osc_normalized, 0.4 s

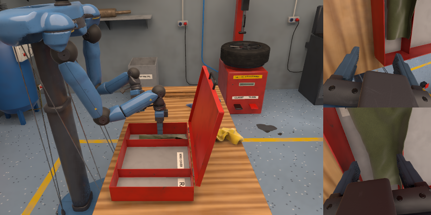R 477 -82 87, 0 -5 -100, 0 -100 5, 76. L 351 39 146, 14 -42 -90, -24 -89 38, 70. Base. Camera 547 -1281 834, -4 89 -45, 100 3 -4

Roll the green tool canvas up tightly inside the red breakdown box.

[0.003, -0.008, -0.140, 0.000, 0.000, 0.000, -0.54, 0.000, 0.000, 0.000, 0.000, 0.000, 0.000, -0.49, 0.000, 0.000, 0.000]
